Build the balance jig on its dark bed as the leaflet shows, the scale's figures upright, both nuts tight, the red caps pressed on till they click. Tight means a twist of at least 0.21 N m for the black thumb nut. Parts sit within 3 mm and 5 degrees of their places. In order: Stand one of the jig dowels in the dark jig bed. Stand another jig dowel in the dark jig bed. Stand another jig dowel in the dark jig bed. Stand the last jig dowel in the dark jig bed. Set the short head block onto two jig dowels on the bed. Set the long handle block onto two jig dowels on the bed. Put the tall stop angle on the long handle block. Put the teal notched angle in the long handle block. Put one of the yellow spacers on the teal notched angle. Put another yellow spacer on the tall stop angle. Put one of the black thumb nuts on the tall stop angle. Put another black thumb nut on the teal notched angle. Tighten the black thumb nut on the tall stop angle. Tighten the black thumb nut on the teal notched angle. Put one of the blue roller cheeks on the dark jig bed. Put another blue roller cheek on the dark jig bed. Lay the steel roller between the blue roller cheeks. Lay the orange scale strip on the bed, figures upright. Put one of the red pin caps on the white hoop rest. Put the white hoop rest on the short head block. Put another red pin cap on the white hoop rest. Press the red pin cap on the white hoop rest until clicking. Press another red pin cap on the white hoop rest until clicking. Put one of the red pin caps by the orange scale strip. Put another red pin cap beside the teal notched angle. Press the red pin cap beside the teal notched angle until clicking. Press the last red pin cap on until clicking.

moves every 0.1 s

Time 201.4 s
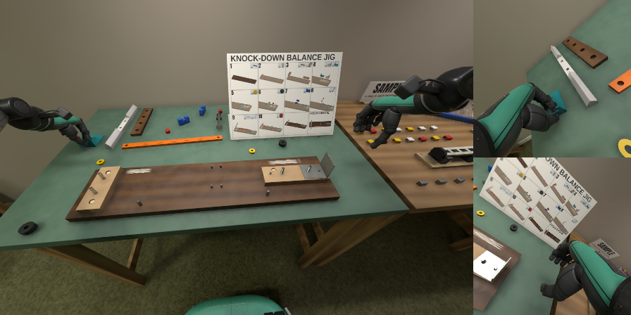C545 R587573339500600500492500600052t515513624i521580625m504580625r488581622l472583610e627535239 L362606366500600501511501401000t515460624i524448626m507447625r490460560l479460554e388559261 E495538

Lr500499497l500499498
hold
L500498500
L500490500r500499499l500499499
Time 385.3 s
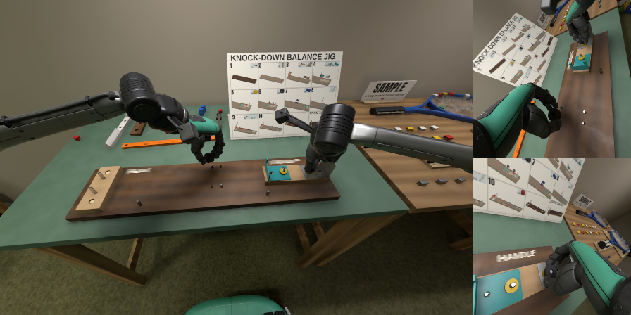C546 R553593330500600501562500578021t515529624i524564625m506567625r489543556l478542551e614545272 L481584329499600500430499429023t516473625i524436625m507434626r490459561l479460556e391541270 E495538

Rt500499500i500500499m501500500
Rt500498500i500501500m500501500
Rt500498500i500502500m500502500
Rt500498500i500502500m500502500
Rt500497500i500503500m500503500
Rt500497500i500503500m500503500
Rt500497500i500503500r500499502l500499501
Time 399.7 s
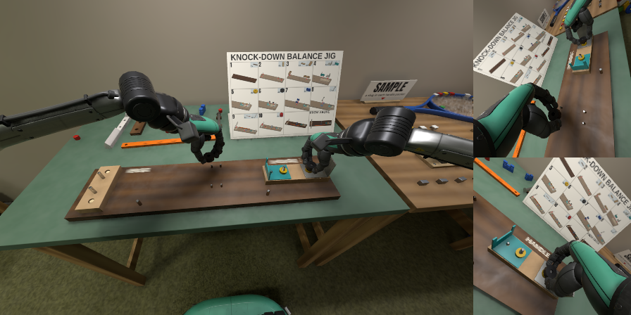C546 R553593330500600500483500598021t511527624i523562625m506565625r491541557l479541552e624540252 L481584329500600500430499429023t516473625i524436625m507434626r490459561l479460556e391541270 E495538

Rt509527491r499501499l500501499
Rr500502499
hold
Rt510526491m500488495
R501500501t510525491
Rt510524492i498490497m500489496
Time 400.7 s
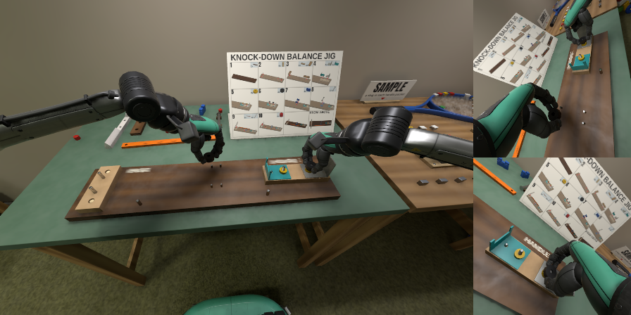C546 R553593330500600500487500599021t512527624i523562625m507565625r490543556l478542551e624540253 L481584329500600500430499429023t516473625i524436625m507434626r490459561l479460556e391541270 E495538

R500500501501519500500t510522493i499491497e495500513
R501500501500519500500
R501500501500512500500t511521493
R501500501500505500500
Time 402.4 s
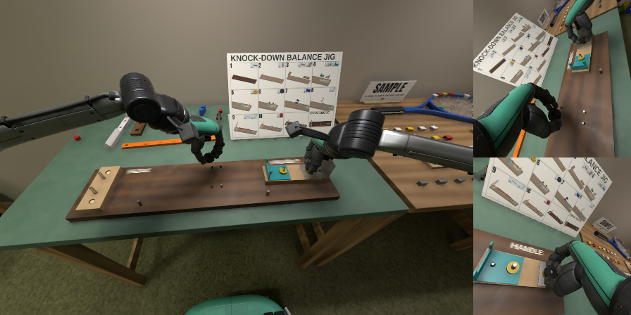C545 R553594330500600501527500596021t512528624i524561625m506565625r490543556l478542551e620542262 L481584329500600500430499429023t516473625i524436625m507434626r490459561l479460556e391541270 E495538

Rt500500499i500500499m499500500
R501500501t500499500i500501500m499501500
Rt501499500i500502500m500502500
Rt502499500i500502500m500502500
Rt502499500i500503500m500503500
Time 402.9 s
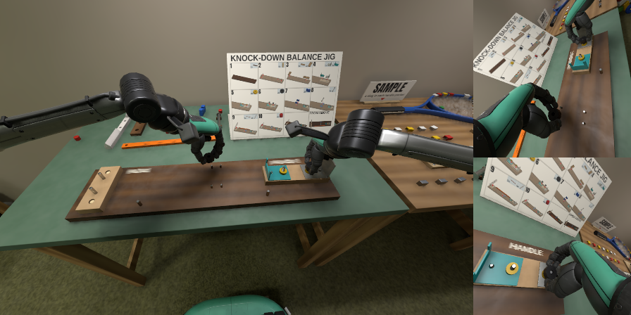C546 R553594331500600501528500596026t511524624i524564625m506567625r490543556l478542551e620542262 L481584329499600500430499429023t516473625i524436625m507434626r490459561l479460556e391541270 E495538

Rt502496500i500507500m500504500r500498504l501498502
Rt503496500i500508500m500504500l501497503
Ri500506500r500498507l500498505
Rt502499501i500503501r500500504l500499504
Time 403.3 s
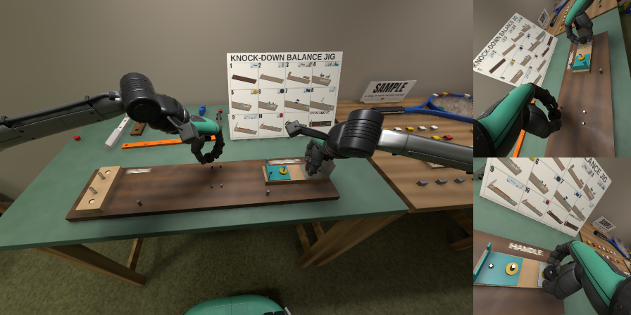C546 R553594331500600501528500596035t514521624i524571624m506571625r490541559l479539553e620542262 L481584329499600500430499429023t516473625i524436625m507434626r490459561l479460556e391541270 E495538

Rr500500504
Rt500501500l501500502
Rt500501500r500500502
Rr500500502l500500502
Rl500500502
R500495500500499500500r500499501
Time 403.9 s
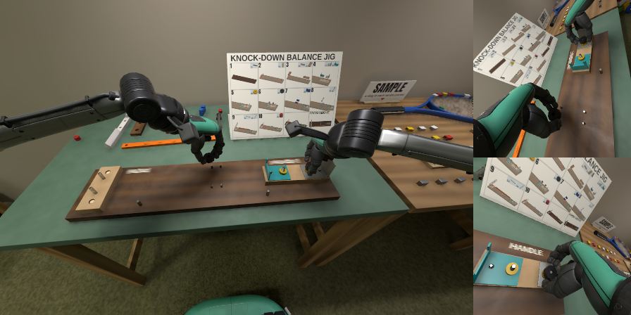C546 R553594331500600501528500596036t515521624i524572625m506572625r490541565l479539558e620542262 L481584329499600500430499429023t516473625i524436625m507434626r490459561l479460556e391541270 E495538

R500487499500497500500r500499501
R500477499500494499500m501501500
R500470499500492499500
R504466500500491500500t500499500i500501500
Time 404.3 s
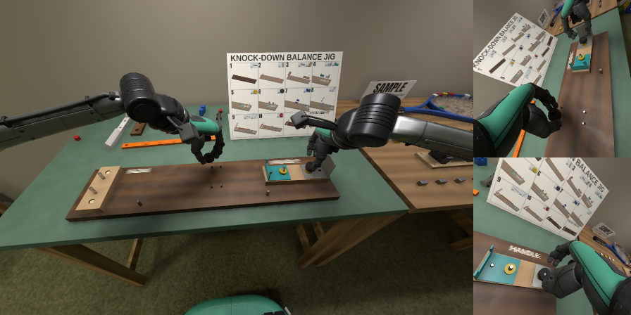C546 R553585330501600501521499598036t515521624i524572625m506573625r490540566l479539559e621540260 L481584329500600500430499429023t516473625i524436625m507434626r490459561l479460556e391541270 E495538

R511467502500492500500m500501500
R520474504500494500500
R530486506t500499500
R537496507t500499500i499501500m500501500
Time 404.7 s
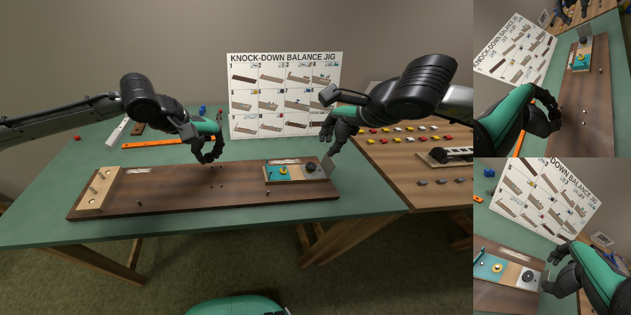C546 R559575332501600501512499599038t515520624i524573625m507573625r490540566l479539559e624537253 L481584329500600500430499429023t516473625i524436625m507434626r490459561l479460556e391541270 E495538

R539500507499499500500
R538500507t500498500i500502500m500502500
R538500507
R538500507t500498500i500502500m500502500
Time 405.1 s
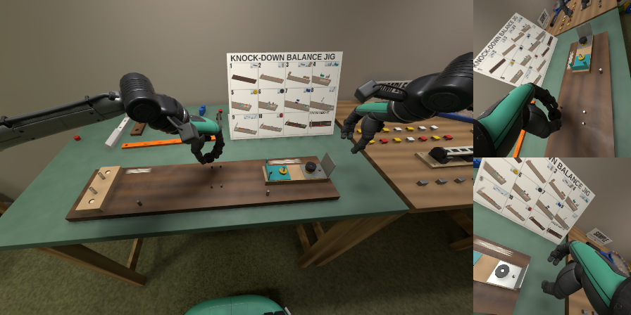C546 R577575335501600500511500599041t515519624i524575626m507575625r490540566l479539559e627535243 L481584329500600500430499429023t516473625i524436625m507434626r490459561l479460556e391541270 E495538

R538500508
R538500508t500498500i500501500m500501500
R538500508t500499500i500501500
R535499507t500499500i500501500m500501500
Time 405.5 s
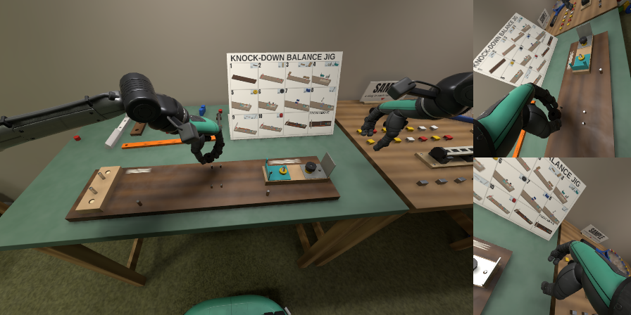C546 R593575339500600500511500599044t515517624i524576626m507577625r490540566l479539559e627534238 L481584329500600500430499429023t516473625i524436625m507434626r490459561l479460556e391541270 E495538

R531500506
R525500505t500499500i500501500
R520500503
R513499502
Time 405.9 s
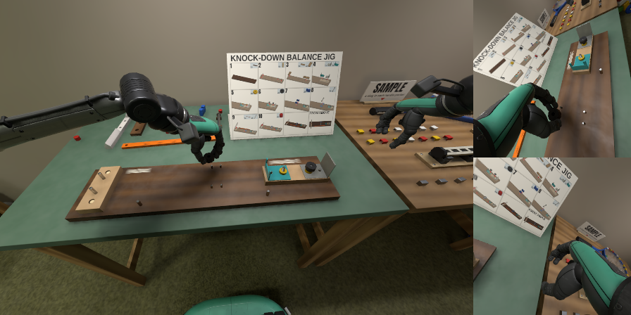C546 R604575341500600500511500599046t515517624i524577626m507577625r490540566l479539559e627534236 L481584329500600500430499429023t516473625i524436625m507434626r490459561l479460556e391541270 E495538

R506499501
hold
hold
hold
hold
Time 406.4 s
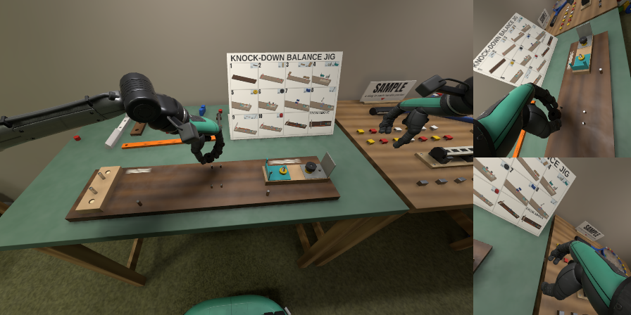C546 R606575341501600500511500599046t515516624i524578626m507577625r490540566l479539559e628534236 L481584329499600500430499429023t516473625i524436625m507434626r490459561l479460556e391541270 E495538

L507498499500502500500
L515497499500504500500
L522497498500506500500
L527496498501507500500
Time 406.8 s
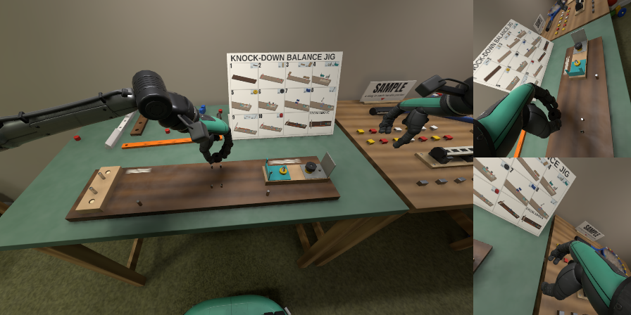C546 R606575341501600500511500599046t515516624i524578626m507577625r490540566l479539559e628534236 L488583329499600500425499434023t516473625i524436625m507434626r490459561l479460556e394541273 E495538

L530495498501507500500
L531495498500508499500
L531495498500508499500
L531495498500508500500
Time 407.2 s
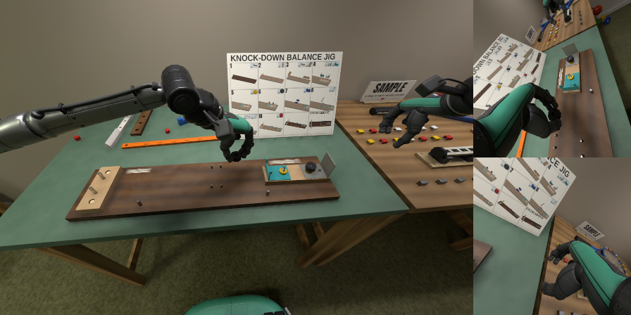C546 R606575341501600500511500599046t515516624i524578626m507577625r490540566l479539559e628534236 L501581328500600500418500443023t516473625i524436625m507434626r490459561l479460556e403542280 E495538

L532494498500508500500e523495515
L532495498501508499500
L531496498501508499500
L531498498500507500500
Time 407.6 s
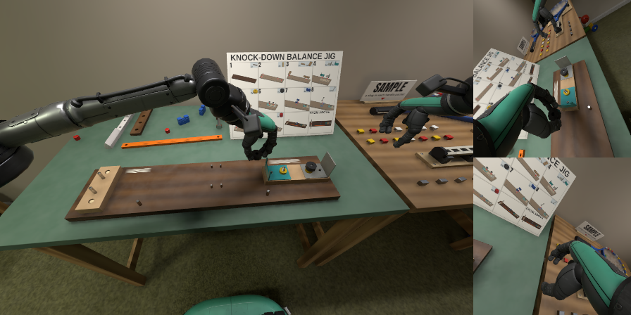C546 R606575341501600500511500599046t515516624i524578626m507577625r490540566l479539559e627534236 L515579327500600500412500453023t516473625i524436625m507434626r490459561l479460556e413540286 E495538

L532500499500507500500
L532502500500507500500
L532504501500506499500
L530505501501506499500
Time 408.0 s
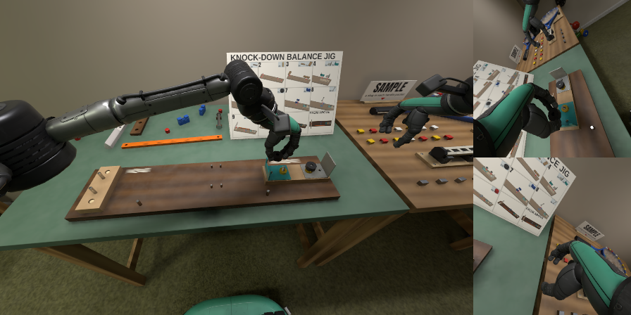C546 R606575341501600500511500599046t515516624i524578626m507577625r490540566l479539559e627534235 L527580327500600500408500460023t516473625i524436625m507434626r490459561l479460556e425541290 E495538

L523509500501505500500e520502504
L514514500e513503502
L506515500e505505500
L502513500
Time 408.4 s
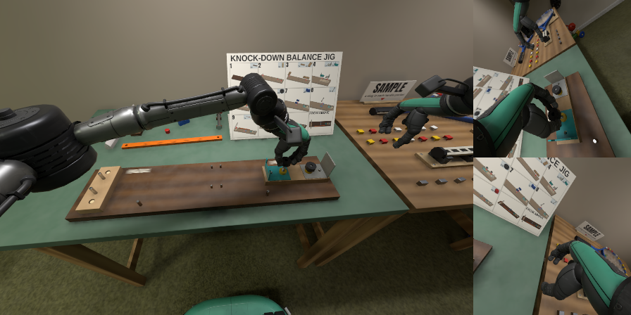C545 R606575341501600500511500599046t515516624i524578626m507577625r490540566l479539559e627534236 L534587328500600500406500465023t516473625i524436625m507434626r490459561l479460556e432543292 E495538

L500507500
hold
hold
L499501500500501500500
L499502501
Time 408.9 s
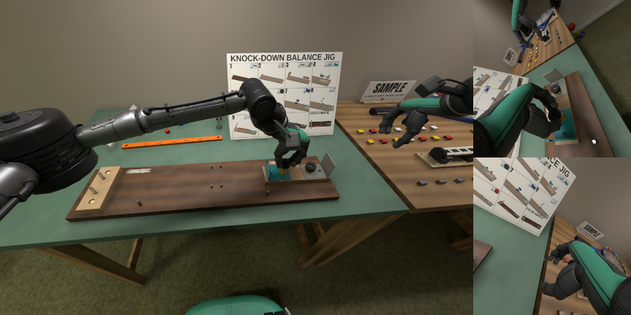C545 R606575341501600500511500599046t515516624i524578626m507577625r490540566l479539559e627534236 L534588328500600500406500465023t516473625i524436625m507434626r490459561l479460556e432544292 E495538

L499503501
hold
L500501500
hold
hold
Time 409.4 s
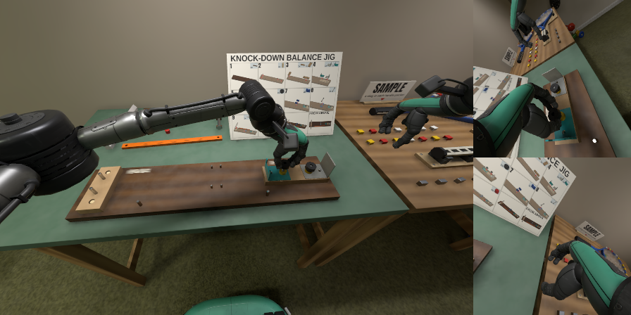C545 R606575341501600500511500599046t515516624i524578626m507577625r490540566l479539559e627534236 L534589328500600500406500465023t516473625i524436625m507434626r490459561l479460556e432545292 E495538

hold
L499501500
hold
L500501500
L500501500
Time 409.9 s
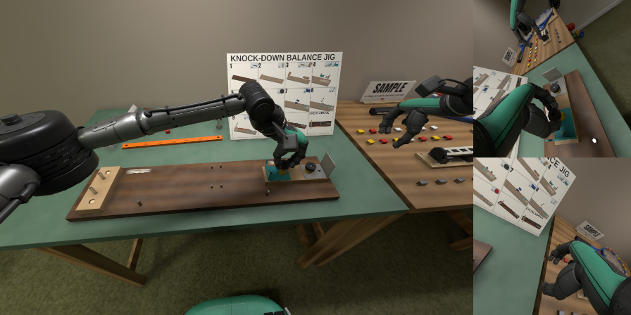C545 R606575341501600500511500599046t515516624i524578626m507577625r490540566l479539559e627534236 L534589328500600500406500465023t516473624i524436625m507434626r490459561l479460556e432545292 E495538

L500502500m499504499
L500502500
hold
L500501499t499496499
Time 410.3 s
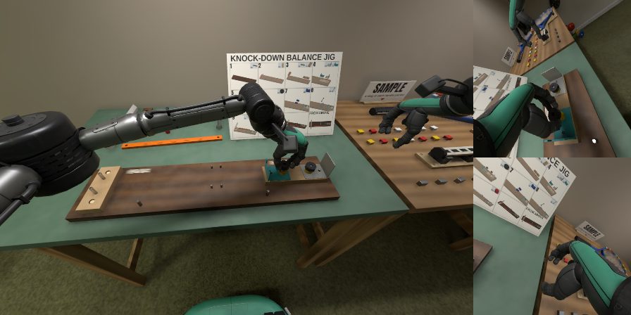C545 R606575341501600500511500599046t515516624i524578626m507577625r490540566l479539559e627534236 L534590328500600500406500465023t516473624i524436625m506434626r490459561l479460556e432545292 E495538

hold
hold
hold
L499500500
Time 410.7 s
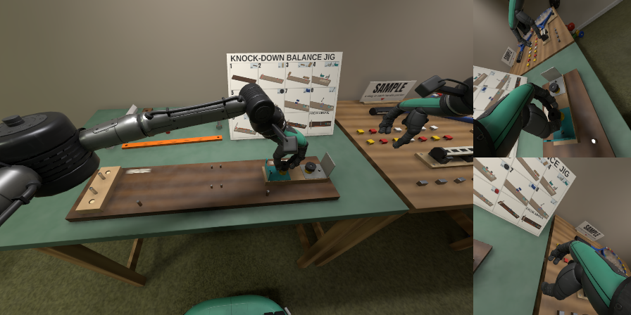C545 R606575341501600500511500599046t515516624i524578626m507577625r490540566l479539559e627534236 L534591328500600500406500465023t515473624i524436625m506434626r490459561l479460556e432546291 E495538

hold
L500501500
L500502500
L500502500
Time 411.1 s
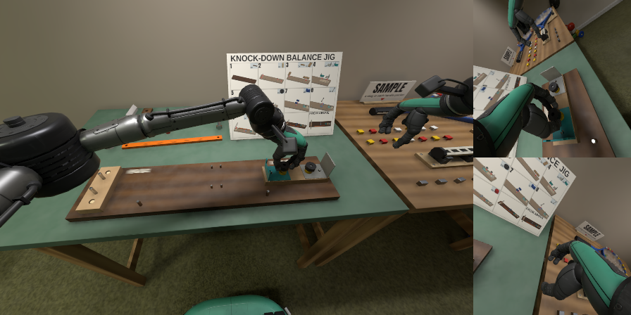C545 R606575341501600500511500599046t515516624i524578626m507577625r490540566l479539559e627534236 L534591328500600500406500465023t515473624i524436625m506434626r490459561l479460556e432546291 E495538

L500502500
L500502500
L500502500
hold
L500502500
Lt500495499
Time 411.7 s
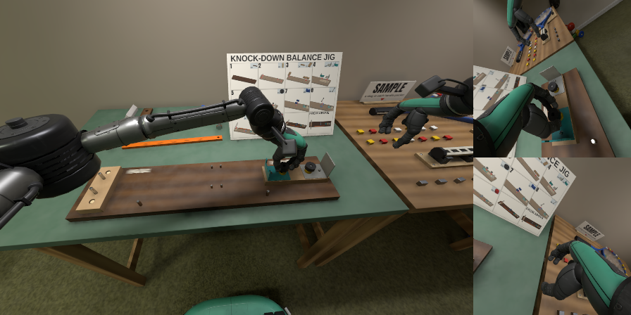C545 R606575341501600500511500599046t515516624i524578626m507577625r490540566l479539559e627534236 L534592328500600500406500465023t515473624i524436625m506434626r490459561l479460556e432546291 E495538

hold
R500500500 L500502501t500494499m500503499r500500499l500499499
Li500502500
hold
Lt499494499r500500499
L500502500500501500500i499501500
L499501500500508500500t499495499
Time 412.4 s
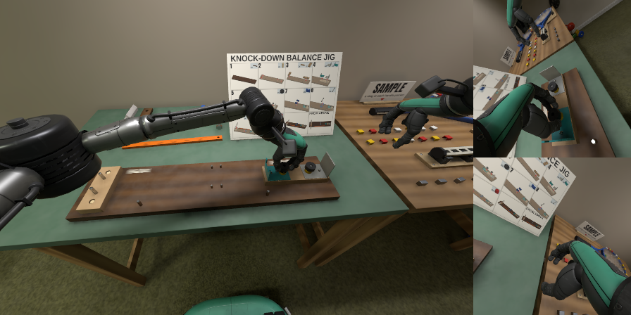C545 R606575341501600500511500599046t515516624i524578626m507577625r490540566l479539559e628534236 L534592328500600501406500466022t515473624i524437626m506435625r490459560l478459555e432547292 E495538

L499501500500515500500t499496499r500500501
L500502500500522500500i500501499m500502499l501501501
L500502500500526500500r500500502
L499501500500528500500l501501502
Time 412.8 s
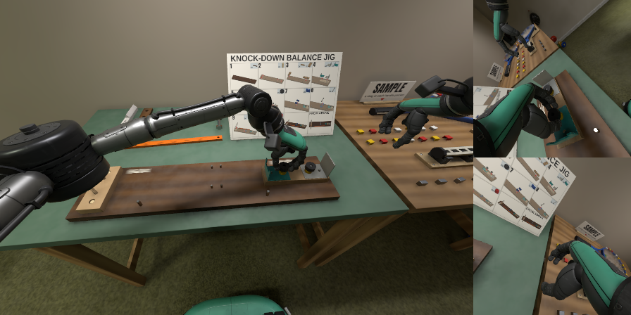C545 R606575341501600500511500599046t515516624i524578626m507577625r490540566l479539559e628534236 L534592328500600501401500489023t516474624i523436626m506435625r490459561l479460555e435549292 E495538

L499501500499528500500t499492499i500502500m500503500l500500501
L500501499499529500500t499488498i499504499m500505499r500500498l500499499
L500501499500529500500t499488497i499505499m500506498l500500498
L500502499500528500500t499490498m500505498r500500497l500499498e527493501
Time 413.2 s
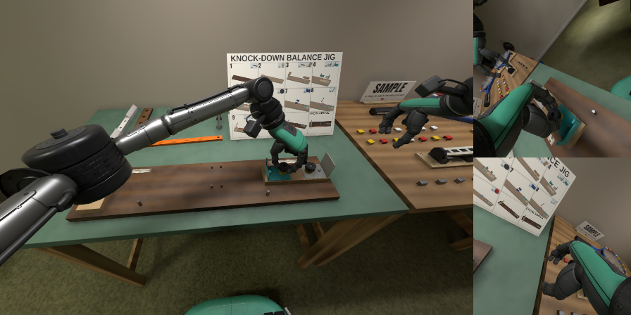C545 R606575341501600500511500599046t515516624i524578626m507577625r490540566l479539559e628534236 L533592328500600500406500534022t516472625i523436625m506435625r490459561l479460555e444551292 E495538

L500502499500528500500t499493498i500502499m500504498r500499497l500499498e528485501
L500501499500525500500t499494499m501503500e528482501
L500501500500520501500t498495499i500501500m501502500r500499500e525487499
L500501500500512501500r500500501l500501501e517494499
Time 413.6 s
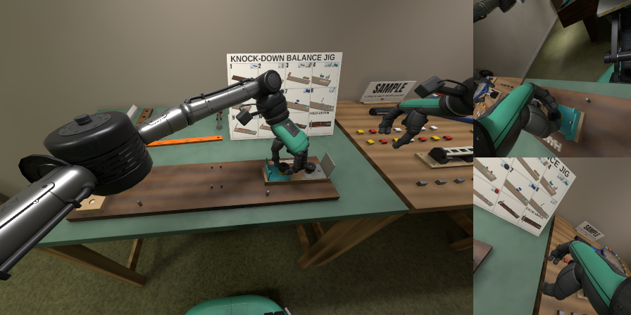C545 R606575341501600500511500599046t515516624i524578626m507577625r490540566l479539559e627534236 L533593328501600500422500562022t515473625i524437625m506435625r490458558l478459553e455545292 E495538

Lm500503499e507499499
Lt499495499i500501500m500502499r500501501
Lt499496499r500501502l501500501
Lt499497499i500500499r500501502l501500502
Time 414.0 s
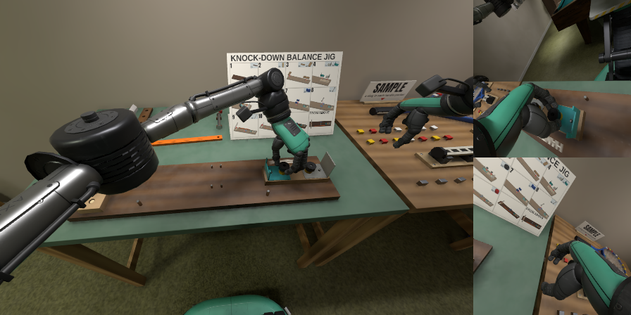C546 R606575341501600500511500599046t515516624i524578626m507577625r490540566l479539559e628534236 L533592328500600500426500567023t515473625i524436626m507434625r490459560l478460554e456544292 E495538

Lr500501503
L501500499t500498500i500500499m500501500r500500501
Lt500499500i500500501l500500499
Lt500501500m500499500r500500498
Li500499501m500498500
L500500500t500502500i500498500m500497500r500500499
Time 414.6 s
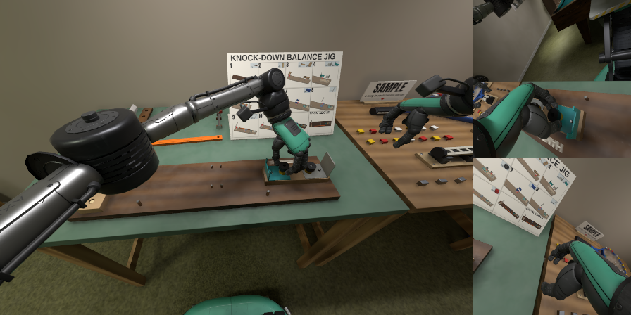C546 R606575341501600500511500599046t515516624i524578626m507577625r490540566l479539559e628534236 L533592328500600500426500567026t515475625i524435626m507433625r490459561l479460555e456544292 E495538

Lt500502500i500497500m500497500
Lt500505500i500492500m500495500r500500501l500500501
Lt500503500r500500502l500500502
Ll500501503
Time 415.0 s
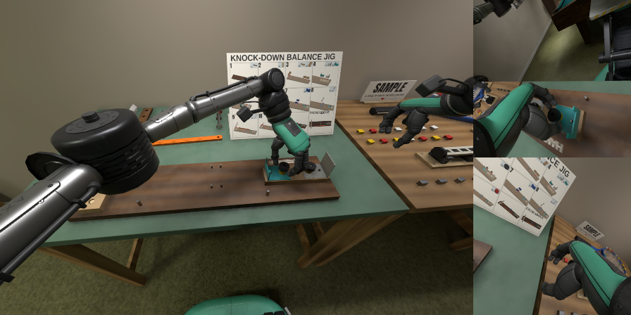C546 R606575341501600500511500599046t515516624i524578626m507577625r490540566l479539559e627534236 L533592328500600500426500567036t515479625i524428626m507428625r490459562l479460556e456544292 E495538

Lr500500502
L500499500500499500500r500500502l500501502
L500499499500489500500l500500502
L500500500500478500500i500501500r500500502
L499500500500469499500e462501503
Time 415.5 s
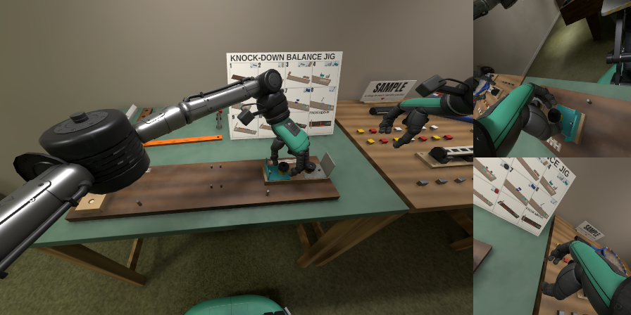C546 R606575341501600500511500599046t515516624i524578626m507577625r490540566l479539559e627534235 L533592328499600500419499559037t515479625i524427626m507427625r490459564l479461559e450545292 E495538

L499500500500464499500r500500502e460496501
Re500503499 L500499500500462499500e463491500
L501499500500462499500
L501500500500462499500
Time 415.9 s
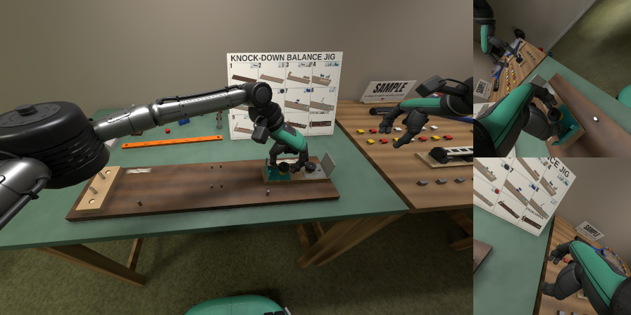C546 R606575341501600500511500599046t515516624i524578626m507577625r490540566l479539559e628534236 L534592328500600500400500504036t515479625i524428626m507427625r490459566l479461559e436541293 E495538

L500499500500461500500
L500499499500461500500
L501499499500462499500
L501500500500461499500e507477499
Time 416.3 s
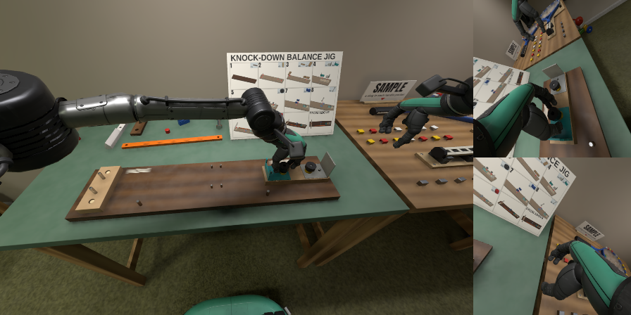C546 R606575341501600500511500599046t515516624i524578626m507577625r490540566l479539559e628534236 L534592328500600500413500451036t515479625i524428626m507427625r490459566l479461559e432532292 E495538

L500500500500461500500e513481500
L500499501500461500500e518487501
L500500501500461500500e523494501
L501499501500461500500e527496501
